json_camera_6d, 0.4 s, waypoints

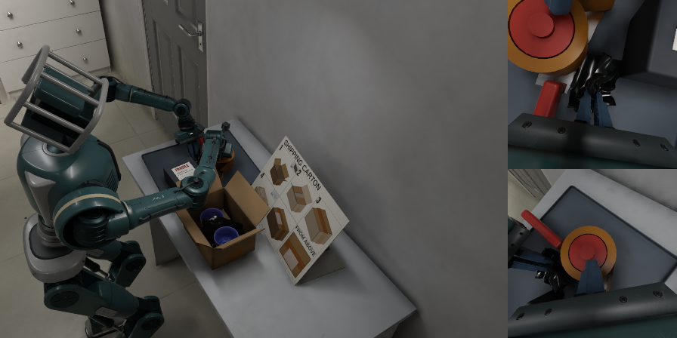R -131 -50 1843, 4 27 96, 98 15 -9, 0. L -243 -54 1912, 16 88 44, -83 36 -43, 8. Base. Camera 1327, 5 -72 -70
{"right": {"position": [-0.131, -0.050, 1.843], "rotation": [0.169, -0.951, 0.258, 0.985, 0.151, -0.086], "gripper": 0.000}, "left": {"position": [-0.243, -0.054, 1.912], "rotation": [0.535, 0.293, -0.792, -0.829, 0.362, -0.426], "gripper": 0.008}, "base": [0.000, 0.000, 0.000]}

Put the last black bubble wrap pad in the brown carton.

{"right": {"position": [-0.131, -0.044, 1.850], "rotation": [0.172, -0.948, 0.268, 0.984, 0.154, -0.085], "gripper": 0.000}, "left": {"position": [-0.256, -0.065, 1.918], "rotation": [0.538, 0.292, -0.791, -0.828, 0.359, -0.431], "gripper": 0.004}, "base": [0.000, 0.000, 0.000]}
